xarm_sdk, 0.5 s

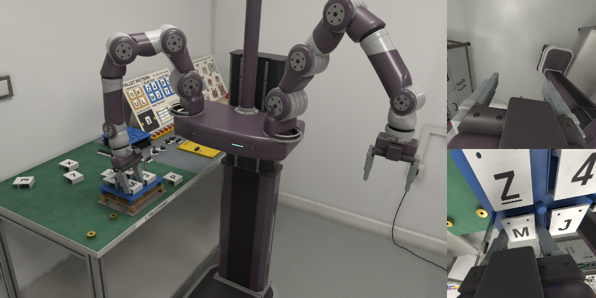R 264 -281 91, 0 32 -95, -100 1 0, 62. L 174 528 323, 0 0 -100, 0 -100 0, 94. Base. Camera 1167 547 817, -80 -42 -43, -48 88 4
right.set_servo_cartesian([264.1, -280.5, 90.7, 180.0, 18.4, -90.3])
right.set_gripper_position(561)
left.set_servo_cartesian([173.7, 528.4, 323.4, 179.9, 0.1, 0.0])
left.set_gripper_position(850)
base.move(0.0, 0.0, 0.0)

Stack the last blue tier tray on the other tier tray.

right.set_servo_cartesian([263.7, -281.5, 115.2, 180.0, 18.5, -90.3])
left.set_servo_cartesian([173.4, 528.5, 323.4, 179.9, 0.0, 0.0])
base.move(0.1, 0.0, 0.0)
